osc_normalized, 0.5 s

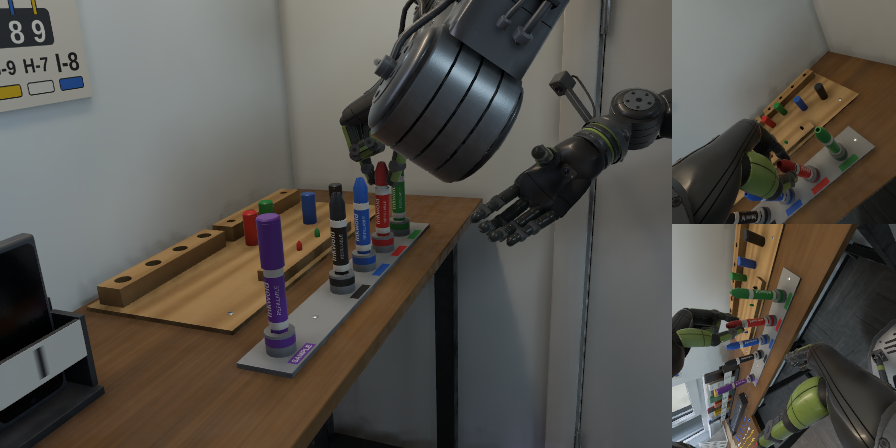R 233 113 840, -6 100 8, 61 10 -79, 96, tips 15 -12 123, 21 106 124, 4 106 125, -13 107 122, -28 104 102. L 385 178 851, -1 0 -100, -97 -23 0, 6, tips 16 -31 125, 16 -59 125, 7 -45 63, -10 -42 56, -22 -42 51. Camera -161 775 1045, 70 -65 -30, -70 -71 -6

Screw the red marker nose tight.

[0.000, 0.000, 0.000, 0.000, 0.000, 0.000, -1.00, 0.000, 0.000, 0.000, 0.000, 0.000, 0.000, 0.000, 0.000, 0.000, 0.000, 0.000, 0.000, 0.000, 0.000, 0.000, 0.000, 0.000, 0.000, 0.000, 0.000, 0.000, 0.73, -0.010, 0.085, 0.013, -0.007, -0.084, 0.017, 0.000, 0.008, 0.030, 0.008, 0.009, 0.024, 0.000, 0.007, 0.016]
